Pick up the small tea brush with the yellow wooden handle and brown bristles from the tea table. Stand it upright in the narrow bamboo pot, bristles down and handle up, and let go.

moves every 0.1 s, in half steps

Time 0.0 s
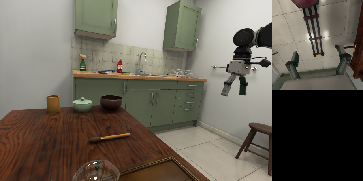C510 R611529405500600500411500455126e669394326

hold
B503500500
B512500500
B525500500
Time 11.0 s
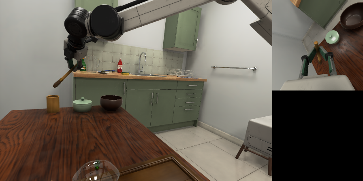C510 R420513417460562568585553502013e566436368

R399518543550448478500
R402520541549448479500
R408518539549448479500
R414518537549448479500
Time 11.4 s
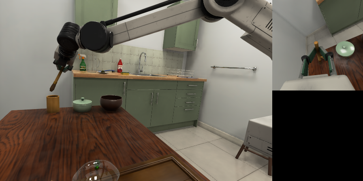C510 R404516424447549570585535539013e558450371

R424514535547448480500
R435512533544452479500
R448508526539458483500
R462506519531466486500
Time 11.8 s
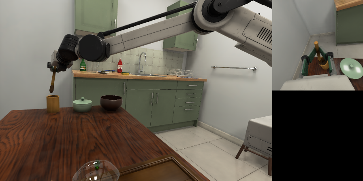C510 R392518430434539565573511567013e554459375

R475504513522476490500
R484502509514484495500
R491502504508492497500
hold
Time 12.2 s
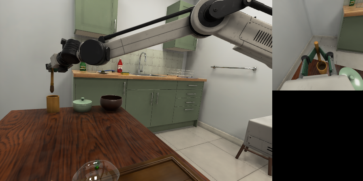C510 R388518432429535561565501576013e554461377

hold
hold
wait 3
R505522497502498499500
R507544493502498496500
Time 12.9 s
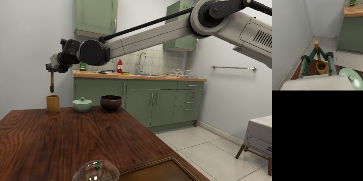C510 R389519432429535561565500576013e553461377

R505566494
R502574496
R502576499
R500574500
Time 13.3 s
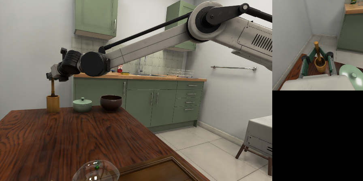C510 R389530431429536561564498577013e552466377

R500562500
R500548500
R500536500
R502526499
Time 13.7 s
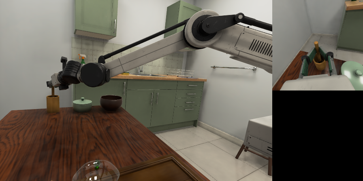C510 R389540431429536560564498577013e550472377

R500516500
hold
hold
hold
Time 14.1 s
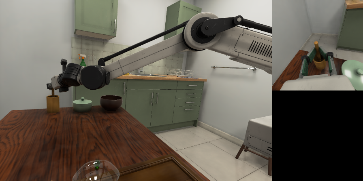C510 R389542431429536560564498577013e550473377

hold
R500500500500500500540
R500500500500500500540
R500500500500500500540
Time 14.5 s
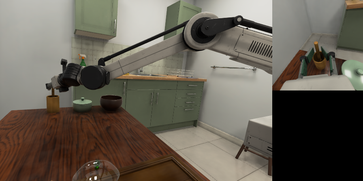C510 R389542431429536560564498577034e550473377

R500500500500500500532
hold
hold
R509496492
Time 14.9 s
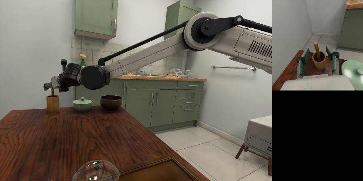C510 R389542431429536560564498577060e550473377

R522488480
R539474466
R553462457
R558452453
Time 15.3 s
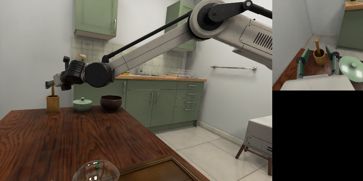C510 R396537425429536560564498577060e552464375

R558446453
R551446458
R543452463
R529464475
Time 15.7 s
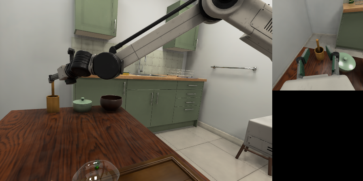C510 R404528418429536560564498577060e558449371

R515480487
hold
R500498500
hold
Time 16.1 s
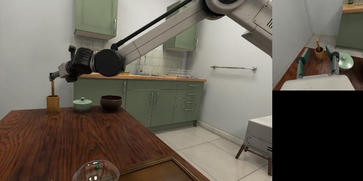C510 R406527417429536560564498577060e560446370

hold
hold
hold
hold
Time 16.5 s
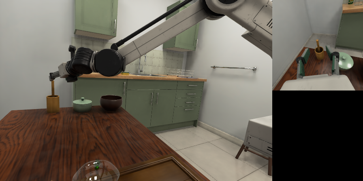C510 R406527417429536560564498577060e560446371

hold
hold
hold
hold
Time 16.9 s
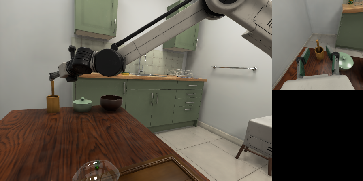C510 R406527417429536560564498577060e560446371

done
